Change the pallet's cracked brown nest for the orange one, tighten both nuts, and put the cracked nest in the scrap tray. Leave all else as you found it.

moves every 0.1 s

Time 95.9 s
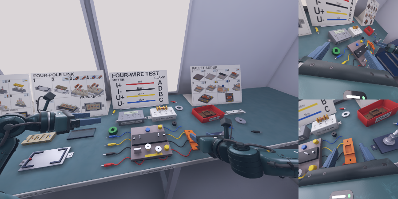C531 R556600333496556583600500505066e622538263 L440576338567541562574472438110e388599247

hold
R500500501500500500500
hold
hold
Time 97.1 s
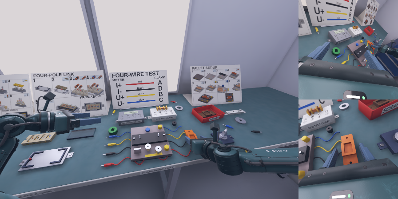C531 R555612339496558582600499505066e618544270 L440576338567541562574472438110e388599247

hold
hold
hold
R500500500500500500460
R500500500500500500460
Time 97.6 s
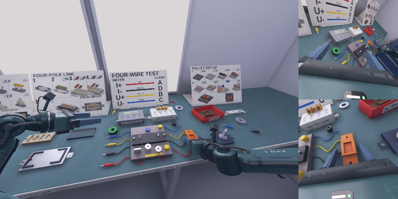C531 R555612339496558582600499505063e618544271 L440576338567541562574472438110e388599247

R500500500500500500460
R500500500500500500460
R500500500500500500460
R500500500500500500490
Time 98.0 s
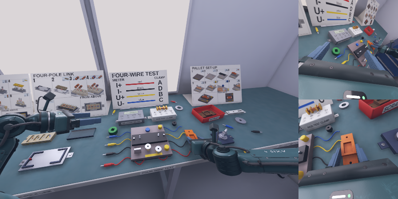C531 R555612339496558582600499505044e618544271 L440576338567541562574472438110e388599247

R500496500500500500490
R500488500500500500490
R500478500
R500470500
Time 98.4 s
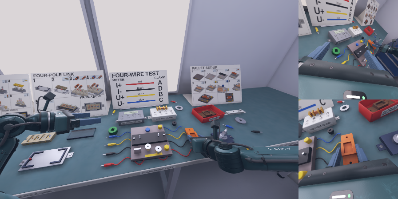C531 R555607339496558582600499505044e619541269 L440576338567541562574472438110e388599247

R498467500499502504500
R494470500497505510500
R489477499493509518500e499486498
R484484499490515527500
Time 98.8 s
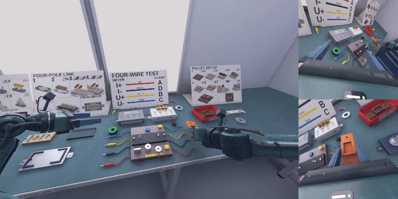C531 R552595339494561579599515497044e620534267 L440576338567541562574472438110e388599247

R480489499486520533500
R479494499483524537500
R478496498481528538500
R479497497480530538500
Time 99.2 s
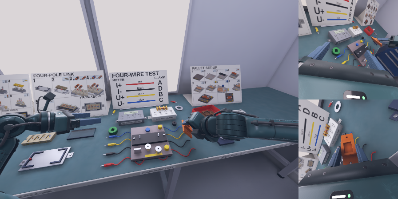C531 R543592339484573566570556455044e618536270 L440576338567541562574472438110e388599247

R479497497478531537500e494505508
R480497497477532534500
R480497496475535533500
R481499495474536532500
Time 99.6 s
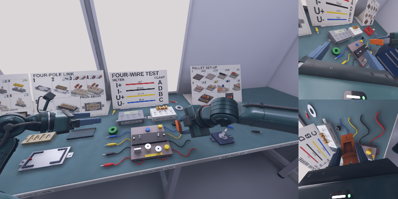C531 R534590337472582550504553415044e615538274 L440576338567541562574472438110e388599247

R482500495473536530500
R482500495472536527500
R483500495471537526500e495506506
R484500495469538525500
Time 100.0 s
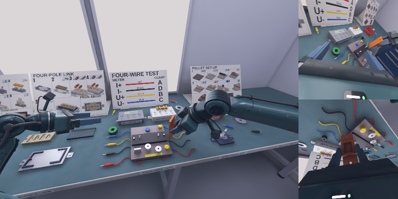C531 R526590335460585533441503420044e612543277 L440576338567541562574472438110e388599247

R485501494468538523500
R486501494467537521500
R487502493466537519500
R487502493464536518500e498507502
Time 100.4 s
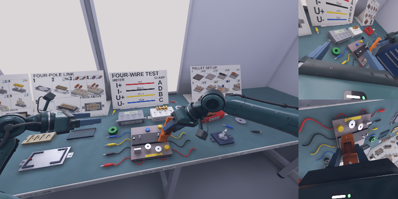C531 R520591332447583518416451477044e610547279 L440576338567541562574472438110e388599247

R488503493463535517500e496506503
R488503493462534515500e497508502
R489504492460533514500e497509502
R490505492459532512500
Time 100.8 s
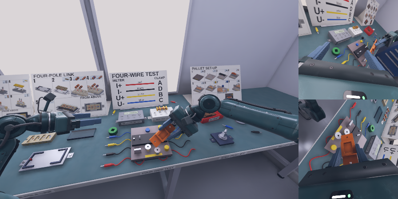C531 R514593329434575502437442552044e609551280 L440576338567541562574472438110e388599247

R491504492459530511500
R492505491458528510500
R494505493462524508500
R495504495470517505500
